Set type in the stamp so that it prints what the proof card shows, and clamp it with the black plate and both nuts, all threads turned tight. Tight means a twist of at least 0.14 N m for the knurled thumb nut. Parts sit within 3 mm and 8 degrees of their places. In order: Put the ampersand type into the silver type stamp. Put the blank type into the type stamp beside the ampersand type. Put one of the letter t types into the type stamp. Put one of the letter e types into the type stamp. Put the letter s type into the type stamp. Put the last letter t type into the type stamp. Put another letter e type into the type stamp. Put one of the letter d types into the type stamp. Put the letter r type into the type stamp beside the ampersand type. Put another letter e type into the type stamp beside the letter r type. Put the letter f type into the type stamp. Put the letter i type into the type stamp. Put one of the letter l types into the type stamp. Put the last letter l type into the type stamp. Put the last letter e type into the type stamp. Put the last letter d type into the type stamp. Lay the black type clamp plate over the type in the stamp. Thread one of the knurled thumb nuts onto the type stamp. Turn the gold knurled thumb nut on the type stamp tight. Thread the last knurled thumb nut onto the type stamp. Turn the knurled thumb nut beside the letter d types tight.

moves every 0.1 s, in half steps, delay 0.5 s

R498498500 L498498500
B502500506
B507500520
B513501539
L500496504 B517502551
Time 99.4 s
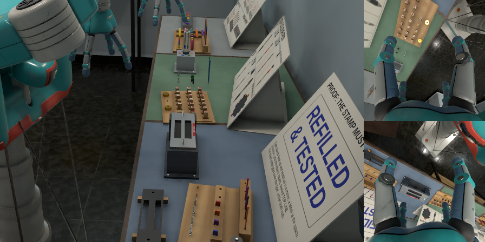C529 R452595494500600500525500597126t500427623i572500623m500572623r428500623e445552422 L485594589500600500475500403126t500573623i573500623m500427623r427500623e443569640

R502498502 B517503551
R500496502 B514504538
R498496500 B508506515
L498498498
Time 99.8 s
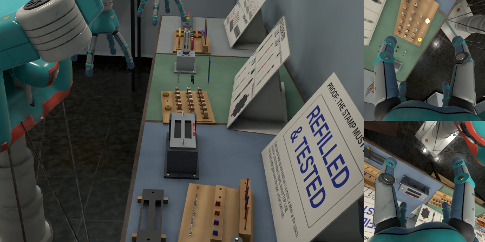C529 R454595495500600500522500598126t500427623i572500623m500572623r428500623e448552423 L484594591500600500478500402126t500573623i573500623m500427623r427500623e442569641

hold
L496496499
hold
hold
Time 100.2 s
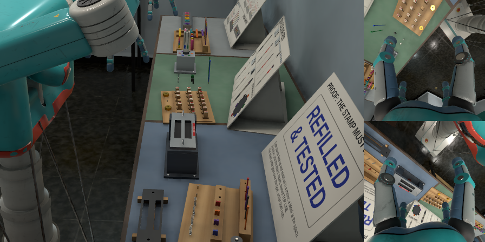C529 R462596503500600500508500600126t500427623i572500623m500572623r428500623e467552432 L478594603500600500492500400126t500573623i573500623m500427623r427500623e427569646

hold
hold
B500500500
Li502500499r498500499
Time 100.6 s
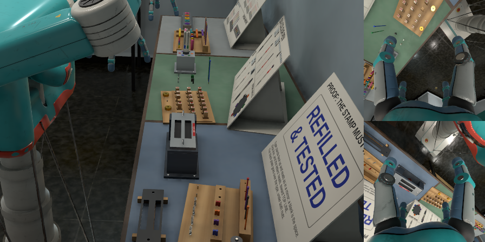C529 R462595503500600500508500600126t500427623i572500623m500572623r428500623e467552432 L478594602500600500492500400126t500573623i573500623m500427623r427500623e428569646

L500498500i508500496r492500496
Li514500492r486500492
Li519500488r481500488
Li515500491r485500491
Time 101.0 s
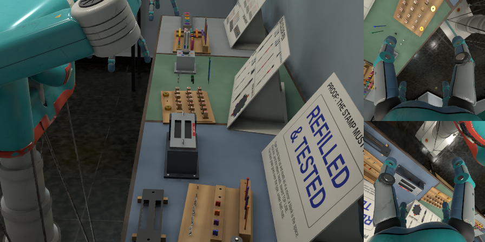C529 R462596503500600500508500600126t500427623i572500623m500572623r428500623e467552432 L478594602500600500492500400126t500573623i573500623m500427623r427500623e428569646

Li511500492r489500492
hold
Li503500497r497500497
Lt500499500m500501500
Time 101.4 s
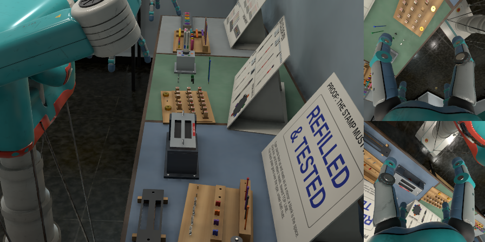C529 R462596503500600500508500600126t500427623i572500623m500572623r428500623e467552432 L478594602500600500492500400126t500573623i582500618m500427623r418500618e428569646

R499500482 L505512493500496500500t500491500m500509500e504500499
R499502451 L517536485500488500500t500488500m500512500e511500496
R501506421 L531558475500474500500t500489500m500511500e522506494
R502508401 L539576469500456498500t500492500m500511500
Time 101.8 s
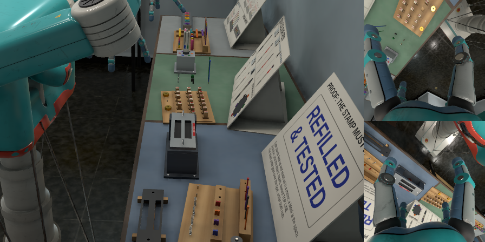C529 R462596503500600500508500600126t500427623i572500623m500572623r428500623e467552432 L478594602500600500492500400126t500573623i595500609m500427623r405500609e428569646

R506512393 L541584467500446498500t500494500m500511500
R506514391 L541588467500442500500t500495500m500511500
R506512391 L541588465500442500500t500495500m500511500
R506510391 L540586463500442498500t500494500m500511500
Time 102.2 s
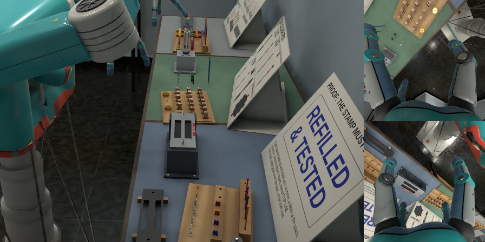C529 R462597493500600500508500600126t500427623i572500623m500572623r428500623e467554422 L482602599499600500502500400109t500561623i596500608m500439623r404500608e431570645

R506510393 L538582462500444498500t500493500m500511500
R504508393 L538580462500446498500t500492500m500512500
R504506393e423512414 L535572468500460498500t500492500m500512500
R504508391e413508421 L527558475500476498500t500492500m500512500
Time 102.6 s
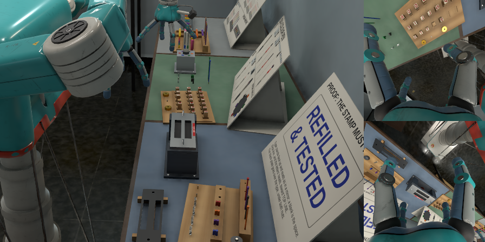C529 R464600470500600500508500600126t500427623i572500623m500572623r428500623e461560399 L492621592499600500542501409090t500554624i596500608m500451623r404500608e441581642

R504510395 L515534485t500491500m500513500
R505508399 L503512494498498500500t500488500m500513500
R505506407 Lt500487499m500513499
R505506420 Lt500487499m500507499
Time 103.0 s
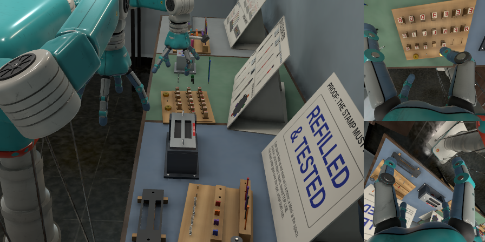C529 R465603446500600500508500600126t500427623i572500623m500572623r428500623e446564378 L500639584500600501573501432068t500545624i596500608m500464624r404500608e451593636

R504504448 Lt500487500m500506500
R502498478 Lt500488500m500505500
Lt500493500m500501500
Lt500492496i499500501m500516493r501500501
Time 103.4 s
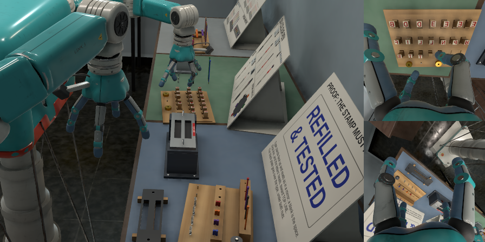C529 R467605424500600501508500600126t500427623i572500623m500572623r428500623e427566365 L502644582500600500576500435041t500532624i596500608m500478624r404500608e452596635

Lt500496500i500500501m500502500r500500501
Lt500491496i499500501m500512494r501500501
Lt500484491i496500503m500520486r504500503
R498494502 L498494500t500501501i501500500m500495502r499500500
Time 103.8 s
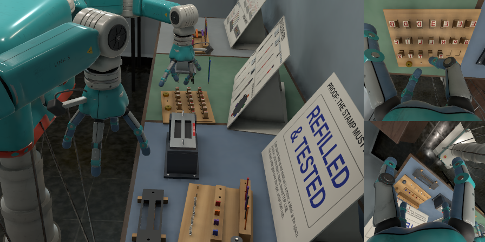C529 R468606417500600500508500600126t500427623i572500623m500572623r428500623e422566362 L502644582500600500576500435022t500519623i596500608m500484623r404500608e452596635

L498492500
hold
Lt500503502
hold
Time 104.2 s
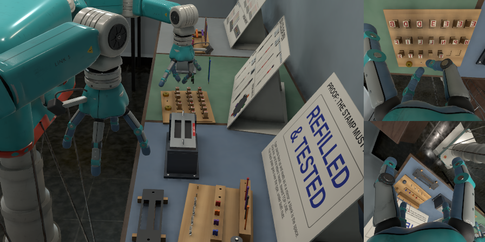C529 R468606417500600500508500600126t500427623i572500623m500572623r428500623e422566362 L502644582500600500576500435004t500511621i596500609m500493620r404500609e452596635

L498498498
L499508486500508500500
L499516475500518500500
L500512478500544500500
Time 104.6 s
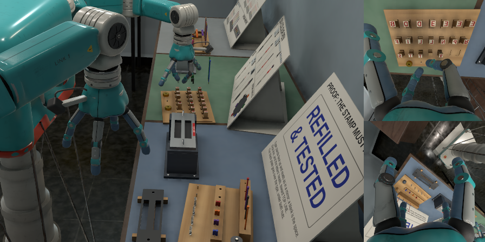C529 R467606417500600500508500600126t500427623i572500623m500572623r428500623e422566362 L502644582500600500576500435013t500513622i596500608m500487622r404500608e452596635

L499506486500572500500
L498502491500584498500
L498502491500584498500
L498502491500584500500
L498502491500584500500
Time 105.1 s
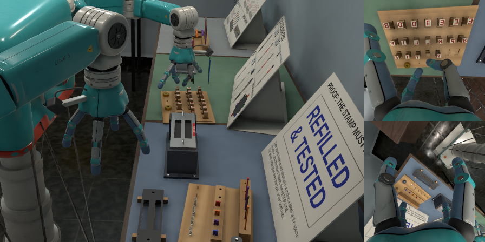C529 R467606417500600500508500600126t500427623i572500623m500572623r428500623e422566362 L502646579500600500569500427015t500514623i596500608m500486623r404500608e454598633

L497502493500584500500
L497504493500584500500
L498504491500586500500
L500502492500586500500
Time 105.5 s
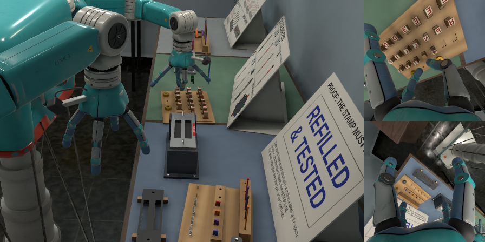C529 R467606417500600500508500600126t500427623i572500623m500572623r428500623e422566362 L502648577501600500522500402015t500514623i596500608m500486623r404500608e455598632

L500502492500584500500
L498502491500584500500
L498504489500586500500
L498506489500580500500
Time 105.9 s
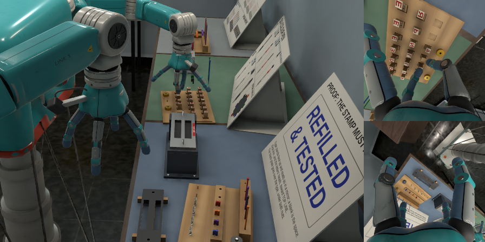C529 R467606417500600500508500600126t500427623i572500623m500572623r428500623e422566362 L502649575500600500459500409015t500514623i596500608m500486623r404500608e456597631

L498514487500556500500
L499520486500528500500
L498514489500510500500
hold
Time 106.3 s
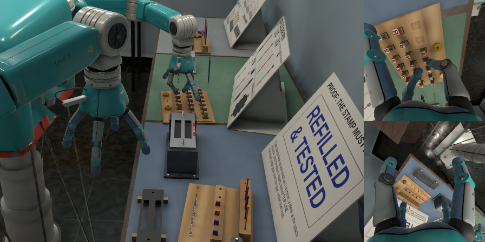C529 R467606417500600500508500600126t500427623i572500623m500572623r428500623e422566362 L502650573500600500413500451015t500514623i596500608m500486623r404500608e457597630

hold
hold
L500510502t500502500m500498500
L500522502
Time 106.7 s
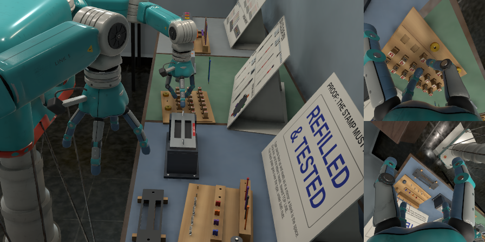C529 R467606417500600500508500600126t500427623i572500623m500572623r428500623e422566362 L502655570500600500400500492015t500514623i596500608m500486623r404500608e459599628

L498520502
L498512502
hold
L498500500
